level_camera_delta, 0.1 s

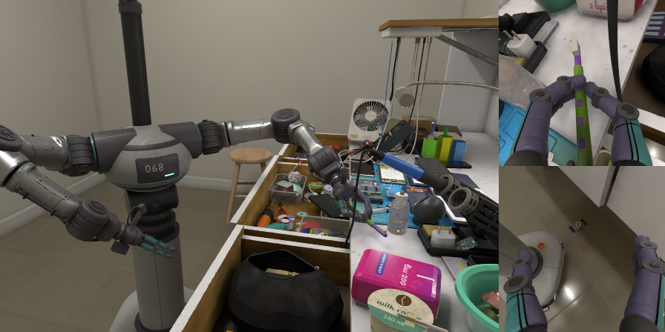R -204 423 685, 64 62 46, 65 -10 -76, 83, tips 0 -50 96, 8 49 97, -8 49 97. L 240 340 664, 34 44 -83, -91 38 -18, 1, tips 0 7 96, 8 -2 95, -8 -9 97. Camera 1137, 0 32 95, 100 0 0

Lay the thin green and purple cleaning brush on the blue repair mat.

R500500500 L489499528500488500499t500497498i500501500m500506498
